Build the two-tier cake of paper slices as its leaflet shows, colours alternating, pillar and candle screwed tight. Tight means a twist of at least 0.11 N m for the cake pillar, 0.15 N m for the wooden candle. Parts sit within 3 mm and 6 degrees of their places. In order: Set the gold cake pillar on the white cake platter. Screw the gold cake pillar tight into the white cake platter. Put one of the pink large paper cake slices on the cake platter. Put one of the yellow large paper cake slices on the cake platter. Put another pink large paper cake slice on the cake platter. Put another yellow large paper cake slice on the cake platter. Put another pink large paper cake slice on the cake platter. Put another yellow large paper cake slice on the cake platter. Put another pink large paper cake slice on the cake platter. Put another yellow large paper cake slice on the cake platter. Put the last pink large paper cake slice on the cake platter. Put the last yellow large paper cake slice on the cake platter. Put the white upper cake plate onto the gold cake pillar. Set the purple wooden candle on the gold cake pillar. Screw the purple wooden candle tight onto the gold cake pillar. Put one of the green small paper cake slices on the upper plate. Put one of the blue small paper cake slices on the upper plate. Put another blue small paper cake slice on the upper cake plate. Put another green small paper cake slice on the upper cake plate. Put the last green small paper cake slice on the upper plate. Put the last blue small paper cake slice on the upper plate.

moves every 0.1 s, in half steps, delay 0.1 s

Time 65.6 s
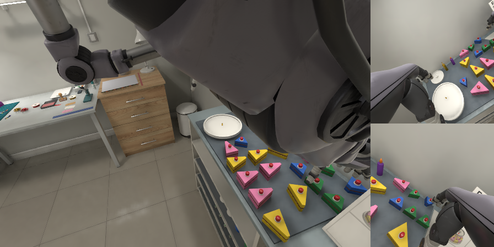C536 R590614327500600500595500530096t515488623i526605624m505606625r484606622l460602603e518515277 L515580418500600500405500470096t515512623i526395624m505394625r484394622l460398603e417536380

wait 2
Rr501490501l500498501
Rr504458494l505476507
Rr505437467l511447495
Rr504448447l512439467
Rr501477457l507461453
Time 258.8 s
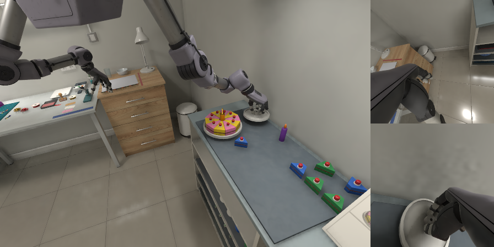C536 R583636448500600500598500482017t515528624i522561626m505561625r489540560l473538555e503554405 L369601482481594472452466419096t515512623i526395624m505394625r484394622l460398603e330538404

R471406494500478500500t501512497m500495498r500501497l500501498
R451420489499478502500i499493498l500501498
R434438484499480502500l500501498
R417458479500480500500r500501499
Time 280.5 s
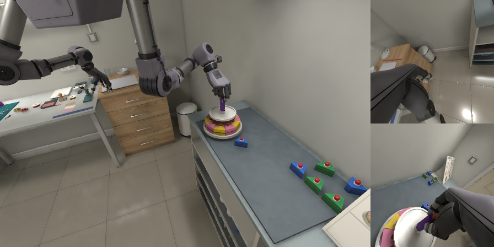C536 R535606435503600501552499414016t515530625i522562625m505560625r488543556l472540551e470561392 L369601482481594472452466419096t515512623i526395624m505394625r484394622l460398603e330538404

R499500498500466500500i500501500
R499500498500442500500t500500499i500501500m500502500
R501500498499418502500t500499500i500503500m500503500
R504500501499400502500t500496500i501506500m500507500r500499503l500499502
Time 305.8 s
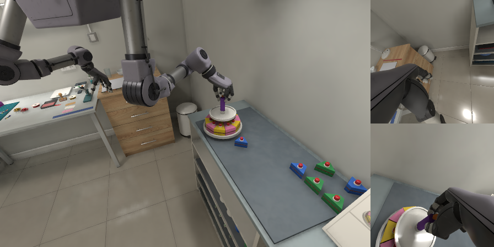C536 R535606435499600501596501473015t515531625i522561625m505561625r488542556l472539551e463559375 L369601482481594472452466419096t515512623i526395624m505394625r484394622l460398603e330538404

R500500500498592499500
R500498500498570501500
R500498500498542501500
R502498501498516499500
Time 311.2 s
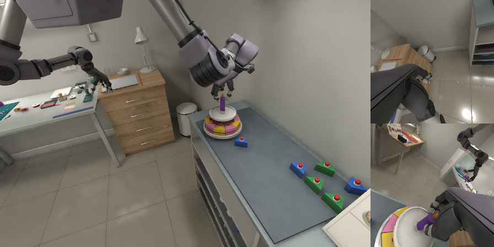C536 R535606434500600500400500493023t515528624i522567625m505566625r489540566l473538559e515547376 L369602482481594472452466419096t515512623i526395624m505394625r484394622l460398603e330538404

R500500500500504500500t500504500i500496500m500495500
R500500500500510500500t500499500i500496500m500495500
R500500500501532498500t501507498i500498500m500497499
R501502498501558498500t502522492i499491497m500491495r500500497l500500498
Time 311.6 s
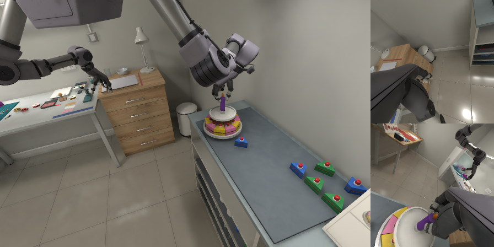C536 R535606434500600500400500498018t515530625i522563625m505562626r489540566l473538559e515547374 L369602482481594472452466419096t515512623i526395624m505394625r484394622l460398603e330538404

R501500498502584501500t504536484i499485494m500485492
R501500498502600501500t505537482i499482493m500483491r500500497l500500497
R500500500502610501500t506537482m500482491r500500497
R498502499502610501500i499482493l500500498
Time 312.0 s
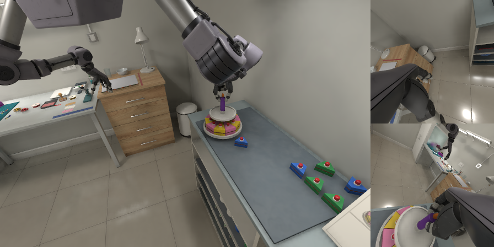C536 R535607434500600499415501553014t513533624i522562625m505562625r489540563l473538557e520536357 L369602482481594472452466419096t515512623i526395624m505394625r484394622l460398603e330538404

R498502499502608499500r500500497l500500498
R498502499502606499500r500500497l500500498
R499502502502604499500
R499502502501604498500m500481491r500501497l500501498
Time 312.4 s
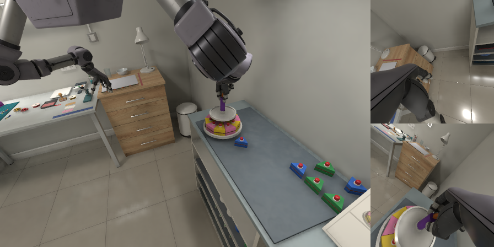C536 R535607434499600499481501598014t514533624i522562625m505562625r489540560l473538554e514529341 L369602482481594472452466419096t515512623i526395624m505394625r484394622l460398603e330538404

R499502502501608498500
R499502502501608498500
R502502501499612498500r500501499l500501498
R502502501499610498500
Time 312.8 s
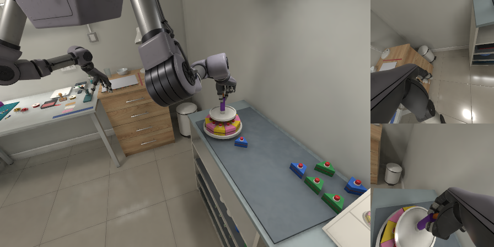C536 R535606434499600500557500582014t514533624i522562625m505562625r488541557l473539553e486543343 L369602482481594472452466419096t515512623i526395624m505394625r484394622l460398603e330538404

R502502501499612498500
R502502501499610498500
R502502501496608499500
R504502501496612499500
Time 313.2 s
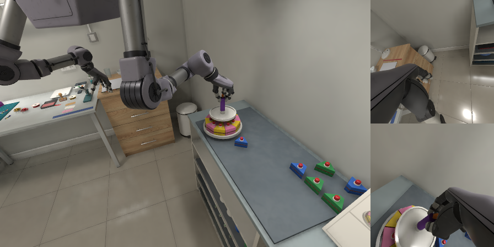C536 R535607435500600501599500514014t514533624i522562625m505561625r488542556l472539551e464555363 L369601482481594472452466419096t515512623i526395624m505394625r484394622l460398603e330538404

R504502501498610499500
R502502501498610499500t508537482m500482491r500501499l500501500
R502502499498594501500
R502502499498572501500
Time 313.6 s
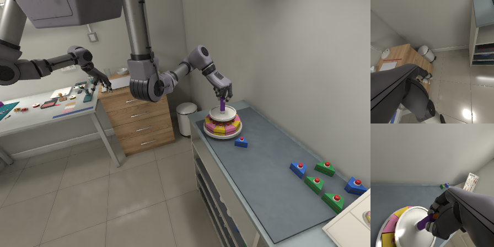C536 R535607435500600501577501437014t514533624i522562625m505561625r488542556l472540551e466560385 L369602482481594472452466419096t515512623i526395624m505394625r484394622l460398603e330538404

R501502498498542499500
R500502500498516499500
hold
hold
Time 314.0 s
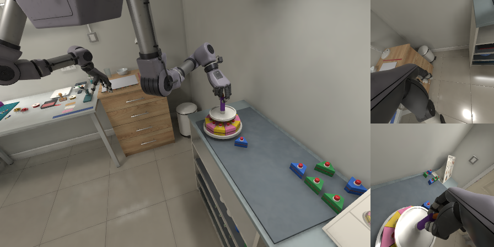C536 R535607435501600501551500414014t515533624i522562625m505561625r488543555l472540551e471561393 L369602482481594472452466419096t515512623i526395624m505394625r484394622l460398603e330538404

Rt506531486i499484494m500485492
R502502499499498502500t502514496i499493498m500493497
R502500499499494502500t500499500i500501500m500500501
R500500500498488499500m500501500
R500500500498468499500i500501500m500501500
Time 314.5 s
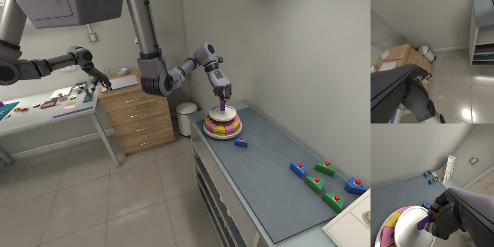C536 R535606435500600500553500415016t514531624i522562625m505561625r488543555l472540551e471561393 L369602482481594472452466419096t515512623i526395624m505394625r484394622l460398603e330538404

R500502500500444500500t500501499i500501500m500501499
R499502498502420501500t500499500i500502500m500502500
R499500498500400500500t500494500i501506500m500506500r500499502l500499502
R499498498501392498500t500494500m500506500r500498506l500499504
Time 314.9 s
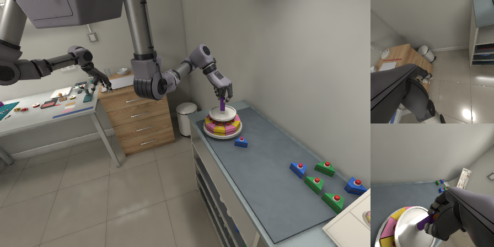C536 R535607435499600500581500442019t515530624i522564625m505564625r488543555l472540551e465560385 L369601482481594472452466419096t515512623i526395624m505394625r484394622l460398603e330538404

R498500499502392499500t500496500i500503500m500503500r500498508l500499504
R498500499502394501500t500499500r500498506l500499505
R501498498502392501500t500501500i500499500r500499505l500499504
R501498498502394501500l500499504
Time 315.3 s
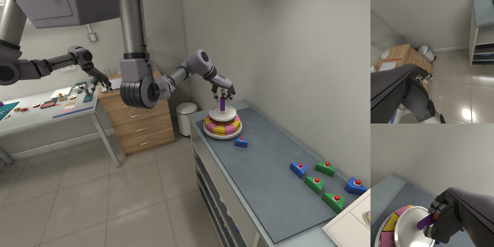C536 R535607435500600499598500519029t515524624i522569625m505569625r489541563l473539555e465555363 L369601482481594472452466419096t515512623i526395624m505394625r484394622l460398603e330538404

R499500498502392501500l500499502
R498500499502394501500r500500501
R500498500501392502500
R502498499501394502500
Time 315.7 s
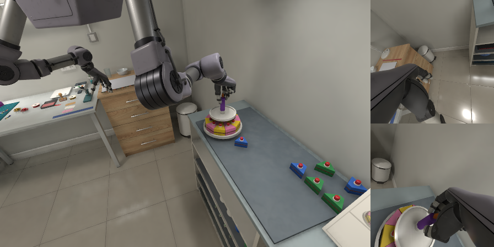C536 R535607435501600499553500585028t515525624i522568625m505568625r489540566l473538559e485544343 L369602482481594472452466419096t515512623i526395624m505394625r484394622l460398603e330538404

R502498499501394502500
R502498499501406502500
R502498501501418502500
R500498500499444504500
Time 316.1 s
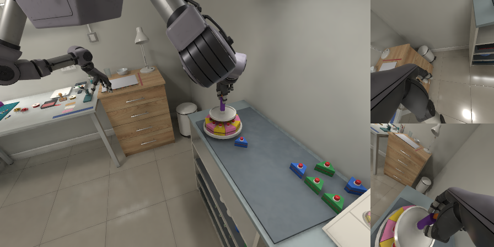C536 R535607434502600500479500598028t515525624i522568625m505568625r489540566l473538559e513530341 L369602482481594472452466419096t515512623i526395624m505394625r484394622l460398603e330538404

R500498500499464504500
R500498500499482502500
hold
hold
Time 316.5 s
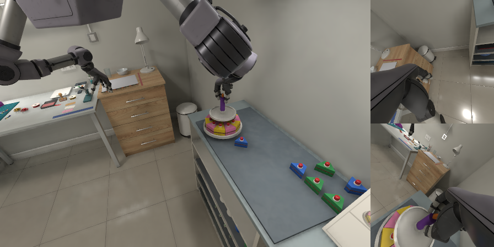C536 R535606434501600500451500587028t515525624i522568625m505568625r489540566l473538559e519528345 L369602482481594472452466419096t515512623i526395624m505394625r484394622l460398603e330538404

hold
Rt500501500i500499500m500498500
R500502500500502500500t500504500i500496500m500495500
R500502500500504500500m500495500
R500500500500504500500t500504500i500496500m500495500
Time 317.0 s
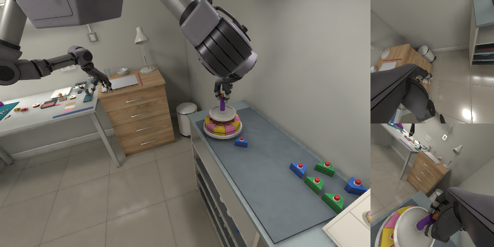C536 R535607434500600500451500587025t515526624i522567625m505567625r489540566l473538559e519529346 L369602482481594472452466419096t515512623i526395624m505394625r484394622l460398603e330538404

R500500500500506500500t500504500i500496500m500495500
R500500500500506500500i500496500m500494500
R500500500500506500500t501505499i500498500m500497499
R500500500500506500500t502520493i499491497m500491495r500500498l500500498
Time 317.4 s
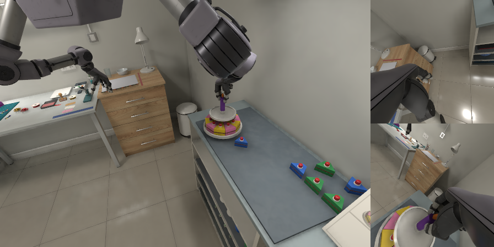C536 R535606435500600500455500589018t515529624i522563625m505562626r489540566l473538559e519528345 L369602482481594472452466419096t515512623i526395624m505394625r484394622l460398603e330538404

R500500500500514500500t504533485i499485494m500485491r500500497
R500500500500524500500t505536482i499482492m500482490l500500497
R500498500500536500500t505536483i498481493m500481491r500500497
R500498500500546500500r500500497l500500498
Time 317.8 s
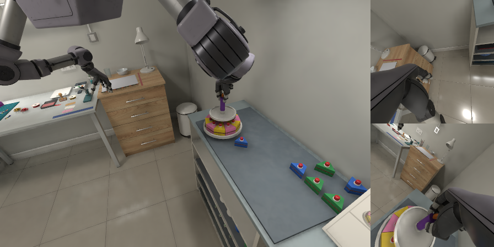C536 R535607434500600500465500594014t514532623i522562625m505561625r489540563l473538557e517528343 L369602482481594472452466419096t515512623i526395624m505394625r484394622l460398603e330538404

R498500501500550500500m500481490l500500498
R498502501501552498500r500500497l500500498
R500502500501552498500
R500502500500552500500r500501497l500501498
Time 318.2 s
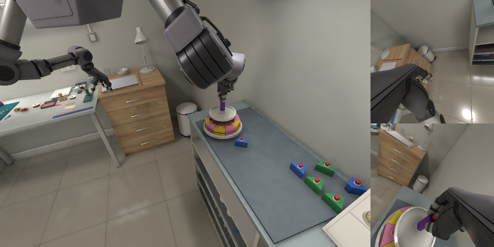C536 R535607435500600500501500600014t514532624i522561625m505561625r489540560l473538554e507532339 L369602482481594472452466419096t515512623i526395624m505394625r484394622l460398603e330538404

R500502500498552499500
R500502500498552499500
R499502502501552498500r500501499l500501498
R500502500499552498500
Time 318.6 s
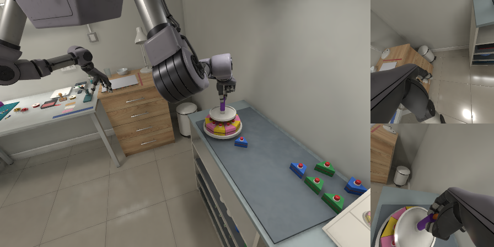C536 R535607435499600500539500592014t514532624i522561625m505561625r488541557l473538553e493540340 L369602482481594472452466419096t515512623i526395624m505394625r484394622l460398603e330538404

R500502500498552499500
R500502500500552500500t507536482i499482492r500501499l500501499
R500502500498552499500
R499500502498552499500
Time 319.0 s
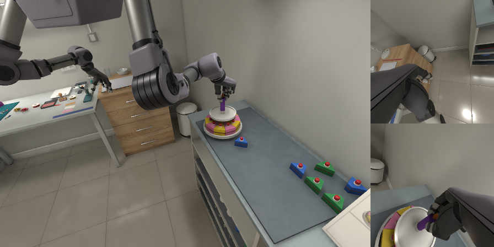C536 R535607435500600501572500570014t513532624i522561625m505561625r488542556l472539551e478547347 L369602482481594472452466419096t515512623i526395624m505394625r484394622l460398603e330538404

R499500502498550499500
R500502500500548500500
R500500500500498500500
Rt510536483
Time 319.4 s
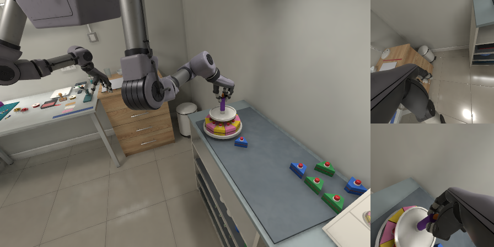C536 R535607435500600501592500538014t512532624i522561625m505561625r488543556l472540550e468553357 L369601482481594472452466419096t515512623i526395624m505394625r484394622l460398603e330538404

hold
hold
hold
R499500502500506500500
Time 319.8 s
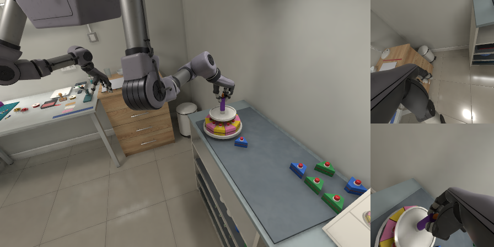C536 R535607435500600500588500547014t514532624i522562625m505561625r488543556l472540550e470552354 L369602482481594472452466419096t515512623i526395624m505394625r484394622l460398603e330538404

R499500502500510500500
R500500500500512500500
R500500500500514500500
R500502500500514500500
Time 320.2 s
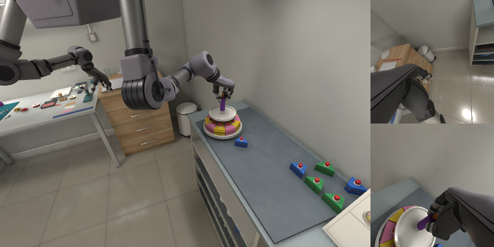C536 R535607435500600500591500542014t513532624i522561625m505561625r488543556l472540550e468552356 L369602482481594472452466419096t515512623i526395624m505394625r484394622l460398603e330538404

R500502500500512500500
R499502502500510500500
R499502502500508500500
Rt510536482
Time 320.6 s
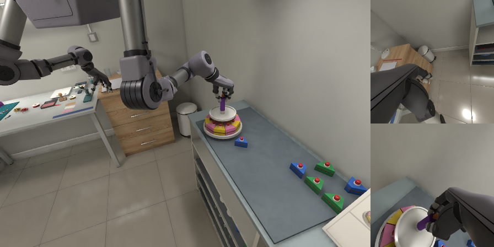C536 R535607435500600500594500533014t513532624i522561625m505561625r488543556l472540550e467554358 L369602482481594472452466419096t515512623i526395624m505394625r484394622l460398603e330538404

R500502500500504500500
R500500500500500500500
hold
hold
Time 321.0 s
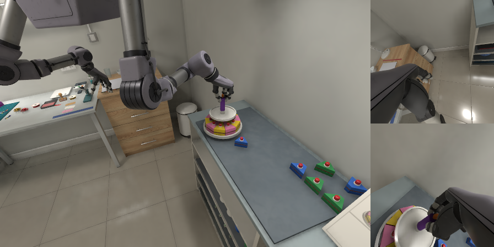C536 R535607435500600500595499532014t513532624i522561625m505561625r488543556l472540550e466554359 L369602482481594472452466419096t515512623i526395624m505394625r484394622l460398603e330538404

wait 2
Rt509532486i499483493m500483491
Rt504516495i499492498m500492497
Rt500499500i500501500m500500501
Rm500501500
Ri500501500
Rt501500500i500501500m500501499
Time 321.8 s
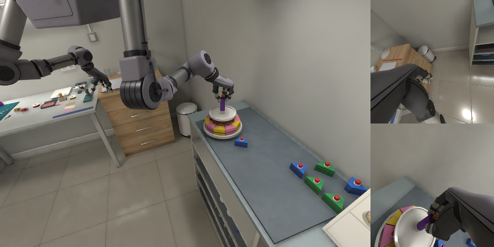C536 R535607435501600500595499532018t513530624i522563625m505562626r488543556l472540550e466554359 L369602482481594472452466419096t515512623i526395624m505394625r484394622l460398603e330538404

Rt501499500i500502500m500502500
Rt501494500i501506500m500506500r500499502l500499501
Rt501493500i501507500m500508500r500499505l500499504
Rt501495500i500505500m500505500r500499505l501497505
Rt501499500i500501500m500501500r500499506l501498506
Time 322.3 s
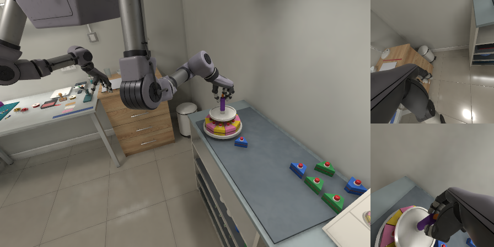C536 R535607435500600500595499532028t514525624i522569625m505568625r488542558l472539552e466554359 L369602482481594472452466419096t515512623i526395624m505394625r484394622l460398603e330538404

Rr500499505l500499505
Rr500499504
R500496500500504500500l500500502
R500488500500510500500r500500501l500500501
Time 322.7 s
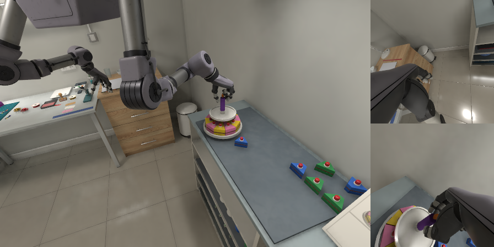C536 R535607435500600500595499532030t515524624i523570625m505569625r489540565l473537558e466554359 L369602482481594472452466419096t515512623i526395624m505394625r484394622l460398603e330538404

R500480500500518500500r500500501
R501472498500526500500
R501466498500530500500
R500468500500530500500
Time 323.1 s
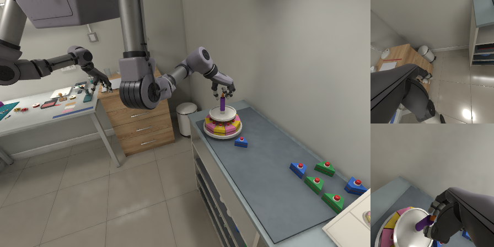C536 R535603435500600501598500519030t515524624i523570625m505569625r489540566l473537559e465555362 L369602482481594472452466419096t515512623i526395624m505394625r484394622l460398603e330538404

R500472500498528501500
R500478500498522501500
R502484501500516500500
R500490500500510500500
